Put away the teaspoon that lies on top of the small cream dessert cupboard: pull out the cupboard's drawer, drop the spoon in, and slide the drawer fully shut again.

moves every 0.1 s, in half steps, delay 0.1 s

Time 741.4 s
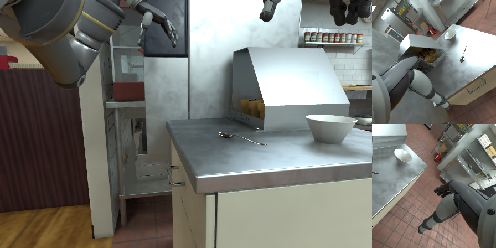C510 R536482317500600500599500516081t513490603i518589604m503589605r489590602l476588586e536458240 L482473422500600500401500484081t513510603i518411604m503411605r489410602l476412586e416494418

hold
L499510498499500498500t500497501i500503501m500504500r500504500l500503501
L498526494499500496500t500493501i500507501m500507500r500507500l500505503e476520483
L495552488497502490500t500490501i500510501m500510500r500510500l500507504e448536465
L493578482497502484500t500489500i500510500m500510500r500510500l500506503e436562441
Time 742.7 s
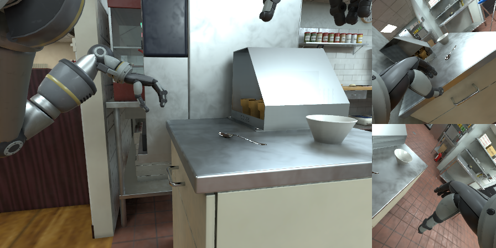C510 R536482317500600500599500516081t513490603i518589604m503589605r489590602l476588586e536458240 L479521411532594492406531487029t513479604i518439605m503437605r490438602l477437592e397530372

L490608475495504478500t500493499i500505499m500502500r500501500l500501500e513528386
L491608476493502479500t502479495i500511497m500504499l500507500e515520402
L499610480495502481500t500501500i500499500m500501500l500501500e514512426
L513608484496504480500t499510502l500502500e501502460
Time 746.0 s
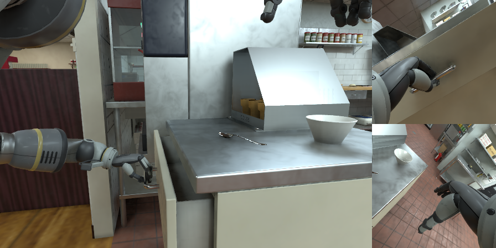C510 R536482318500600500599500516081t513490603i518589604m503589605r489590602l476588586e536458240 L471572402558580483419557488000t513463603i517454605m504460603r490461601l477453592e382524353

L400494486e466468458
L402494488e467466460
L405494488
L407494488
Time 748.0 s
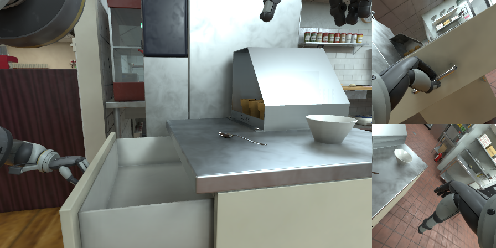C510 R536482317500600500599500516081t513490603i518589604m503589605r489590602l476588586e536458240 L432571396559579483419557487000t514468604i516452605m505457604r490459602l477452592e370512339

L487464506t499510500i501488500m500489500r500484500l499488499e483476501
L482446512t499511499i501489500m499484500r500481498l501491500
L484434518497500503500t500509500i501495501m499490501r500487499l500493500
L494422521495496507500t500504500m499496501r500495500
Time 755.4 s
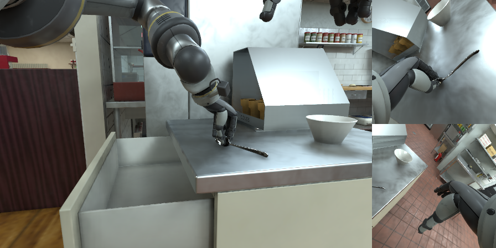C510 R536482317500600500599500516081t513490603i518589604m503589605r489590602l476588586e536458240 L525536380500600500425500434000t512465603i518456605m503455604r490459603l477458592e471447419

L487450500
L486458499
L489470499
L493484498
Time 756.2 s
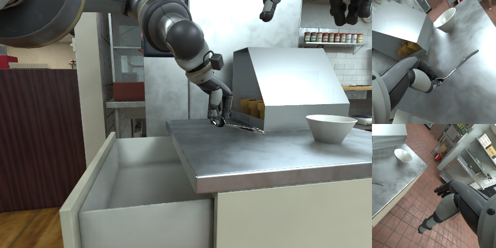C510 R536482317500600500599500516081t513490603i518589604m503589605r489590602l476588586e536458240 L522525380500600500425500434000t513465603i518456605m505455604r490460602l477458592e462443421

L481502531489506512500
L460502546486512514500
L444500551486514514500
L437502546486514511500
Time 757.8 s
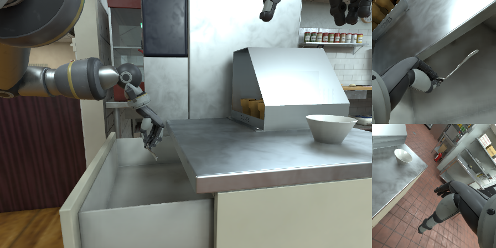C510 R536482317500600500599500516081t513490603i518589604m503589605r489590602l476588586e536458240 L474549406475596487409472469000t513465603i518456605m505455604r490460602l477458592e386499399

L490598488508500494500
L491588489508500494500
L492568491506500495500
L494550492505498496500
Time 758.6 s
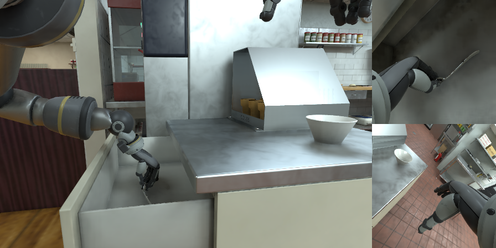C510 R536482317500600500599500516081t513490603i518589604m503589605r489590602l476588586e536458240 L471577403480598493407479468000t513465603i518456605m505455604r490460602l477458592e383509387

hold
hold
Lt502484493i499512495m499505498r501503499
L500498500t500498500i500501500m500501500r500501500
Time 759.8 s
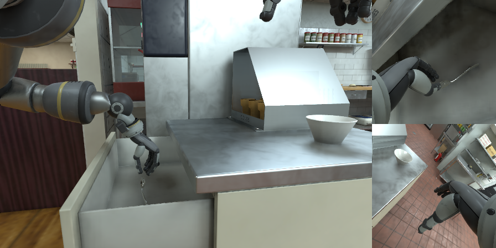C510 R536482317500600500599500516081t513490603i518589604m503589605r489590602l476588586e536458240 L471563404481598491406479472014t513474603i518446605m505448605r490453602l477449592e382503391

L477408519497508471500r500491500l500493500
L471412524497506468500t500501501e447474442
L453424528500504469500m500499500e449496415
L435440531501502470500l500499500e456520393
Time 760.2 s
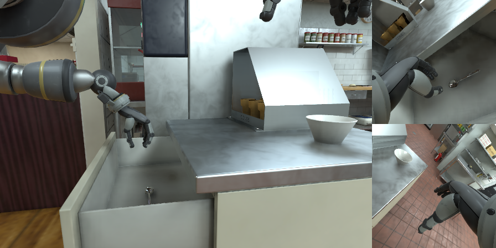C510 R536482317500600500599500516081t513490603i518589604m503589605r489590602l476588586e536458240 L466544408501599489403498477025t513479604i518442605m503443605r490442602l477441592e371494385

L415464531504500473500e464522387
L403488530507498474500
L396500531508498472500
L395504530508498472500
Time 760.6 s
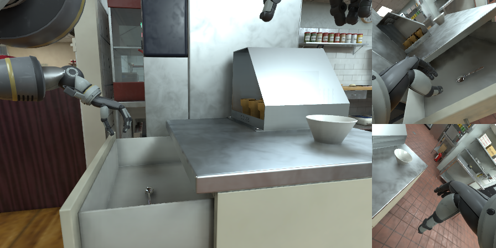C510 R536482317500600500599500516081t513490603i518589604m503589605r489590602l476588586e536458240 L448537415521597493405519477025t513479605i518442605m504442605r490442602l477440592e363497362

L396512528511498473500e505526431
L402524526513498471500e515536446
L424554521514500470500e532558463
L450584512513502469500e547574482
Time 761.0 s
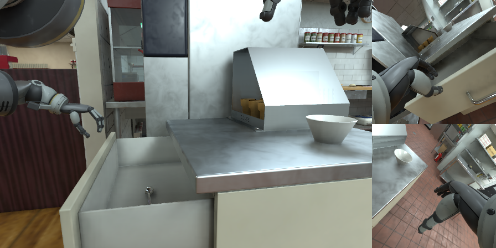C510 R536482317500600500599500516081t513490603i518589604m503589605r489590602l476588586e536458240 L427540421542591501412541479025t513479605i518442605m504442605r490442602l477440592e364503346

L477602503513504469500e556578493
Re497498500 L493604498514504470500e559574503
L503588497512504477500
L509566498510502484500
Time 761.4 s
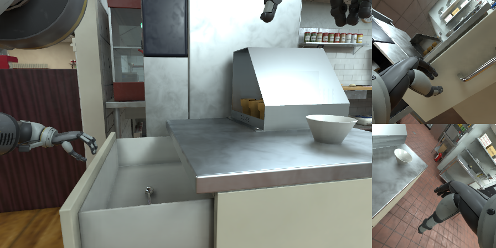C510 R536482317500600500599500516081t513490603i518589604m503589605r489590602l476588586e537458240 L424561422562578508424563486025t513479605i518442605m504442605r490442602l477440592e376519344

L518544500
L527524504
L515508503
L503502500
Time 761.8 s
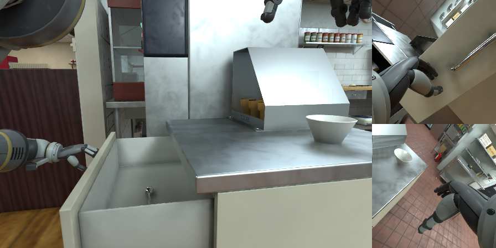C510 R536482317500600500599500516081t513490603i518589604m503589605r489590602l476588586e536458240 L428569423566574511427567488025t513479605i518442605m504442605r490442602l477440592e382525346

L500500500500500500500
hold
L501500502
L510500502
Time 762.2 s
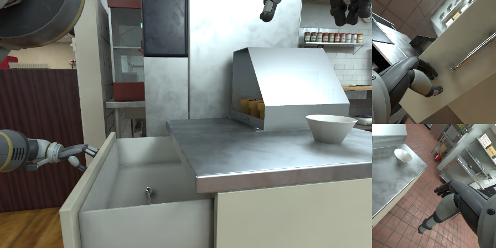C510 R536482317500600500599500516081t513490603i518589604m503589605r489590602l476588586e536458240 L428569423566574511427567488025t513479605i518442605m504442605r490442602l477440592e383526346

L522500505
L536500506
L550500508
L569502511
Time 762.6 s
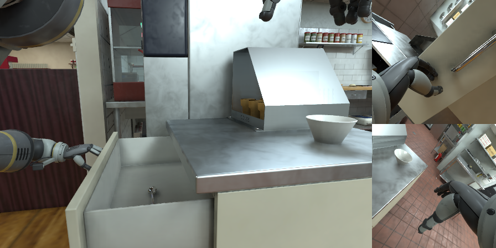C510 R535482317500600500599500516081t513490603i518589604m503589605r489590602l476588586e536458240 L433569424566574511427567488024t513479605i518442605m504445604r490442602l477440592e384527346

L583500512m499496502
L597500514e525518518
L604502516m499495502
L605502517m500494501
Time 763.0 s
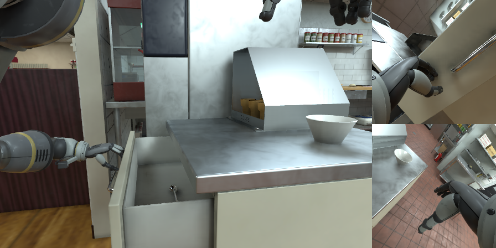C510 R535482317500600500599500516081t513490603i518589604m503589605r489590602l476588586e536458240 L450569426566574511427567488024t513479605i518442605m503445605r490442602l477440592e389530349

L604500516
L595498515
L585500513m500494501
L567500509
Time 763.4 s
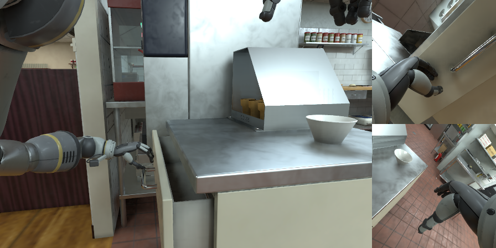C510 R536482317500600500599500516081t513490603i518589604m503589605r489590602l476588586e536458240 L471569430566574511427567488024t513479605i518442605m503443605r490442602l477440592e397535354

L553500508
L543500506
L538500505
L532500505
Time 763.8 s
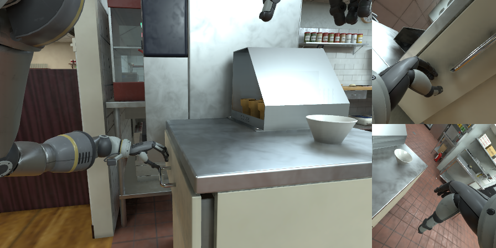C510 R536482317500600500599500516081t513490603i518589604m503589605r489590602l476588586e536458240 L482569431566574511427567488025t513479605i518442605m503441605r490442602l477440592e403537358

L527500504m500497501
L521500503
L515500503e502498512
L511500501
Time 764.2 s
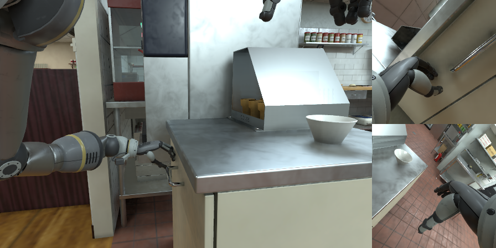C510 R536482317500600500599500516081t513490603i518589604m503589605r489590602l476588586e536458240 L487569432566574511427567488025t513479605i518442605m503441605r490442602l477440592e406538360

L511500501
L511502501
hold
Lm500492503
Lm500491503
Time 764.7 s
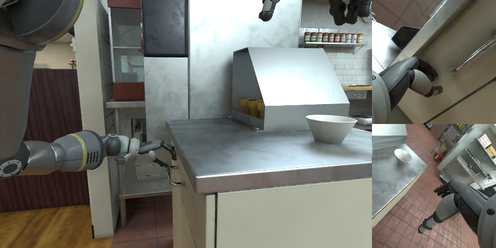C510 R535482317500600500599500516081t513490603i518589604m503589605r489590602l476588586e536458240 L488568432567574511427567488023t513479605i518442605m504446604r490442602l477440592e406538361

L504504499t500501500i500499501m500489503r500498500l500498500
L492500496t500505500i500495501m500484502r500495500l500495500
L472494494t500508500i500492500m500480501r500492500l500492500
L443484490t500510500i500490500m500479499r500490500l500491500
L417480488t500510500i500491500m500489499r500491500l500493500
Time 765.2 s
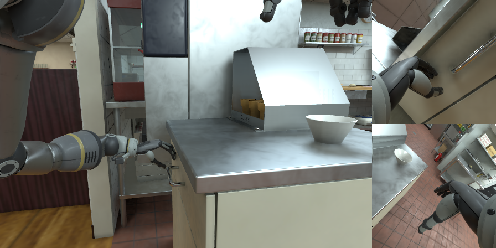C510 R536482317500600500599500516081t513490603i518589604m503589605r489590602l476588586e536458240 L486568432566574511427567488036t512484605i518437606m504432607r490437602l477435592e404537360

L409476487m500500499r500494500
L413476486m500505500l500497500
L434482489m500505500
L458490493
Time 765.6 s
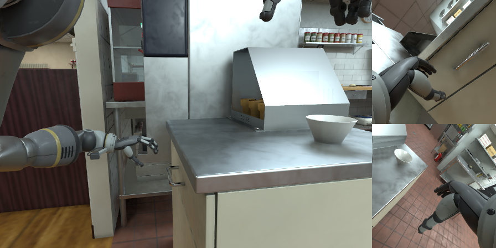C510 R536482317500600500599500516081t513490603i518589604m503589605r489590602l476588586e536458240 L468563429566574511426567488054t512493605i518429606m504425605r490428602l477427592e394533353

L480496498
hold
hold
L500500500
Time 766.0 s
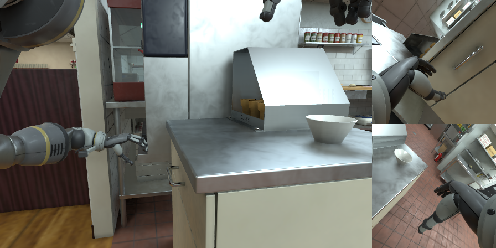C510 R536482317500600500599500516081t513490603i518589604m503589605r489590602l476588586e536458240 L462562428566574511427567489053t512493605i518429606m504428605r490428602l477426592e391531352

hold
hold
hold
hold
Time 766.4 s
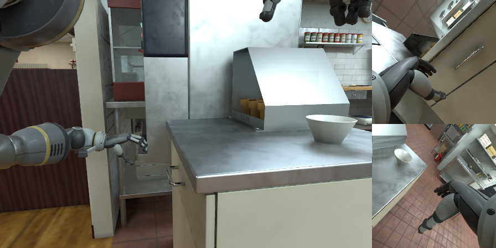C510 R536482317500600500599500516081t513490603i518589604m503589605r489590602l476588586e536458240 L462562428566574511427567488053t512493605i518429606m504428605r490428602l477426592e391531352

hold
hold
hold
hold
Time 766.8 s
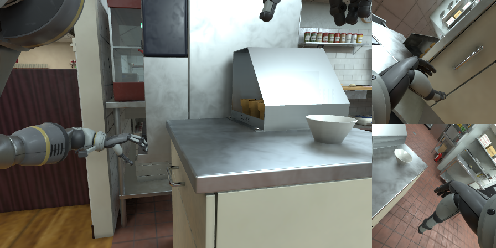C510 R536482317500600500599500516081t513490603i518589604m503589605r489590602l476588586e536458240 L462562428566574511427567488053t512493605i518429606m504428605r490428602l477426592e391531352

done
